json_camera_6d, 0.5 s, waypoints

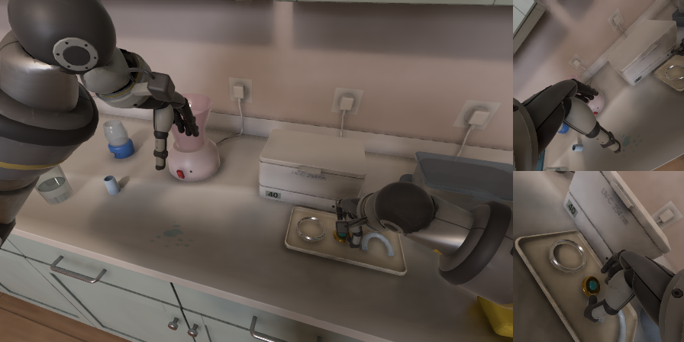R 190 131 535, 0 79 62, -7 -62 79, 29, tips 13 10 91, 13 68 91, 5 37 62, -8 34 56, -18 33 50. L -125 -41 393, 0 79 62, -28 59 -76, 81, tips 13 10 103, 18 -89 104, 3 -90 105, -11 -90 102, -24 -88 86. Camera 455, 0 -79 -62
{"right": {"position": [0.190, 0.131, 0.535], "rotation": [-0.998, 0.041, -0.051, -0.065, -0.615, 0.786], "gripper": 0.029, "thumb": [0.013, 0.010, 0.091], "index": [0.013, 0.068, 0.091], "middle": [0.005, 0.037, 0.062], "ring": [-0.008, 0.034, 0.056], "little": [-0.018, 0.033, 0.050]}, "left": {"position": [-0.125, -0.041, 0.393], "rotation": [0.961, 0.171, -0.218, -0.278, 0.593, -0.756], "gripper": 0.081, "thumb": [0.013, 0.010, 0.103], "index": [0.018, -0.089, 0.104], "middle": [0.003, -0.090, 0.105], "ring": [-0.011, -0.090, 0.102], "little": [-0.024, -0.088, 0.086]}}

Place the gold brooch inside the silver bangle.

{"right": {"position": [0.190, 0.145, 0.547], "rotation": [-0.998, 0.041, -0.051, -0.065, -0.615, 0.786], "gripper": 0.030, "thumb": [0.013, 0.010, 0.090], "index": [0.013, 0.068, 0.091], "middle": [0.005, 0.037, 0.062], "ring": [-0.008, 0.034, 0.056], "little": [-0.018, 0.033, 0.050]}, "left": {"position": [-0.125, -0.040, 0.393], "rotation": [0.961, 0.171, -0.218, -0.277, 0.593, -0.756], "gripper": 0.081, "thumb": [0.013, 0.010, 0.103], "index": [0.018, -0.089, 0.104], "middle": [0.003, -0.090, 0.105], "ring": [-0.011, -0.090, 0.102], "little": [-0.024, -0.088, 0.086]}}
